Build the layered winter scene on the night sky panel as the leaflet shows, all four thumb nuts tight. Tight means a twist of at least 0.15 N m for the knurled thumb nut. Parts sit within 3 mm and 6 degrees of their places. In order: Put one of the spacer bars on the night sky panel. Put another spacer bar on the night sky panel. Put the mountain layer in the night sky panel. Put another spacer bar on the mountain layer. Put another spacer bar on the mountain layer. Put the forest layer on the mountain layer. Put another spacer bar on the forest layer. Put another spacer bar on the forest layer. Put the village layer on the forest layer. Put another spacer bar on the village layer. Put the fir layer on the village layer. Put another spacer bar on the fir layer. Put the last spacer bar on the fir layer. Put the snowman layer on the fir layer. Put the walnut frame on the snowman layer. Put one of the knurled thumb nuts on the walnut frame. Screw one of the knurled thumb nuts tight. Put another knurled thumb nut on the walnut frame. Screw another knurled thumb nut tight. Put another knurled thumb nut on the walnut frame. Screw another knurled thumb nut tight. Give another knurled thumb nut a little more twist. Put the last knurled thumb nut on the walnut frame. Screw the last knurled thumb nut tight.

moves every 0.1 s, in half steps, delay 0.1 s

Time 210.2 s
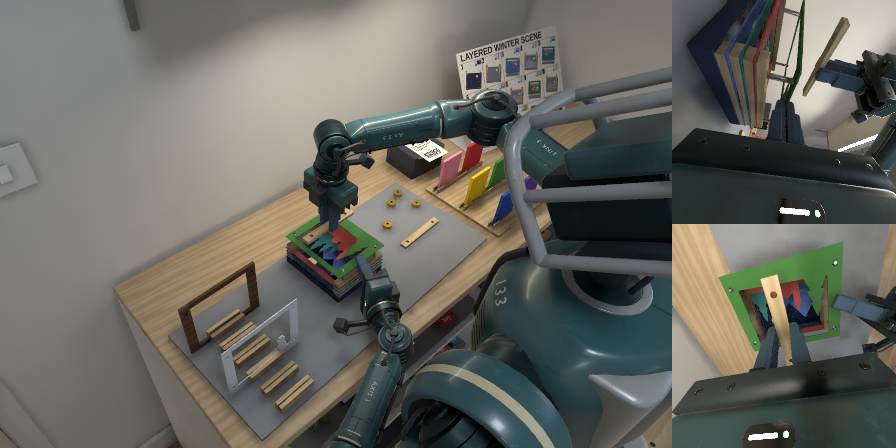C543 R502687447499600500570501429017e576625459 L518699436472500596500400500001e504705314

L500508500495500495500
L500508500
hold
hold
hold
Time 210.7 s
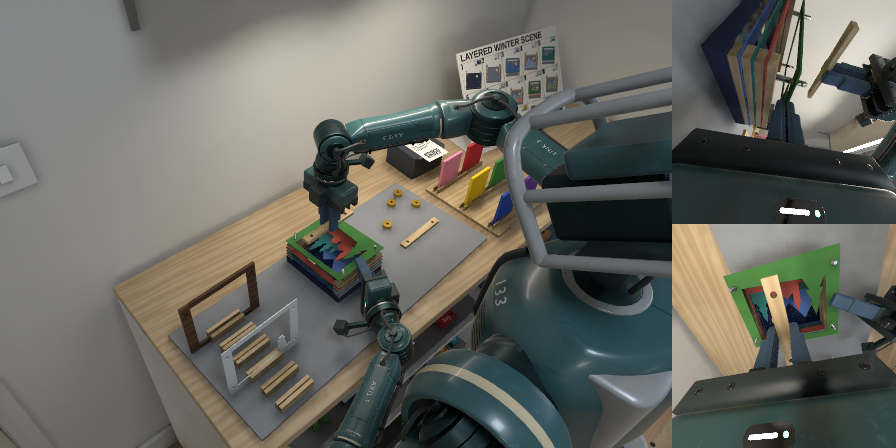C543 R502687447499600500570501429017e576625459 L518701436472503596497400503001e504705314

L500500500500500500514
L500500500500500500508
hold
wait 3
L502500500
L503500497
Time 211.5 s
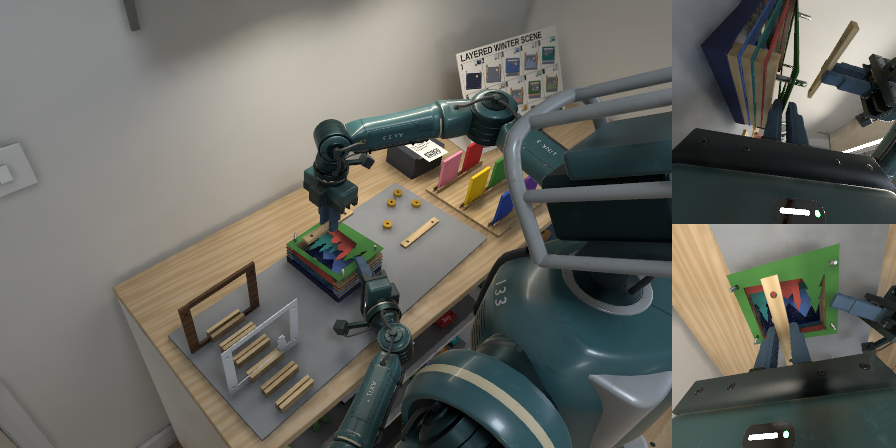C543 R502687447499600500570501429017e576625459 L518701436472503596497400503008e504705314

L507500494
L510500491
L512500489
L511500487
L512500489
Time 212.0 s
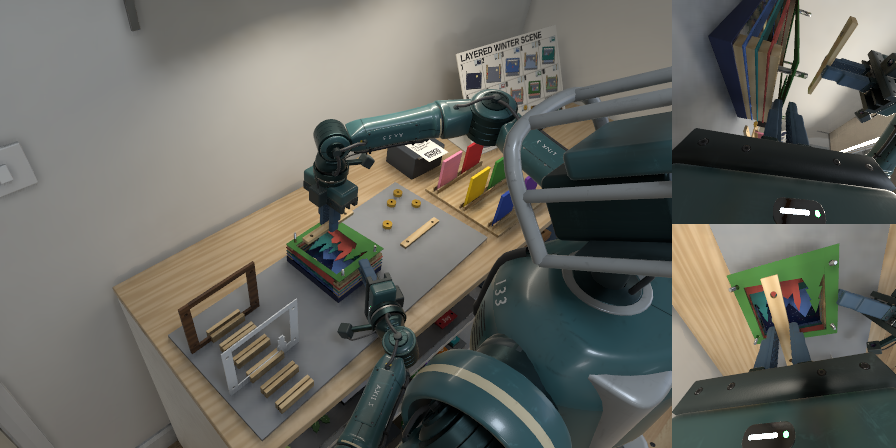C543 R502687447499600500570501429017e576625459 L521701433472504596497400503008e505705312

L512500489
L510500491
L505500495
L503500497
hold
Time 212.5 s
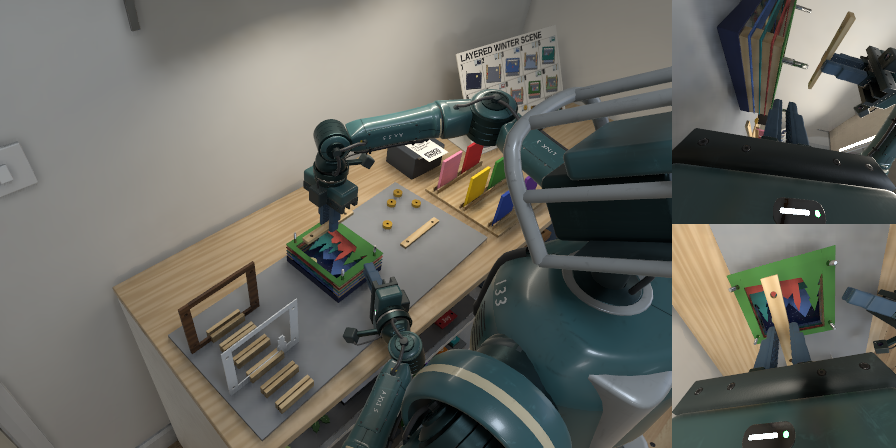C543 R502687447499600500570501429017e576625459 L523701431472504596497400503008e506706311

hold
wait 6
R492504510
R485508522
R477514533
R471518540
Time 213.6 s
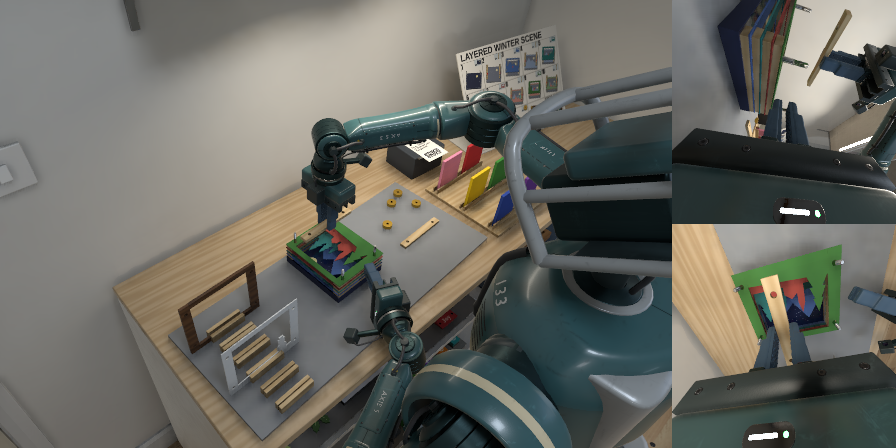C543 R500688450499600500570501429017e575626458 L523701431472503596497400503008e506706310

R468520545
R469524543
R480522528
R493518512
R497512505
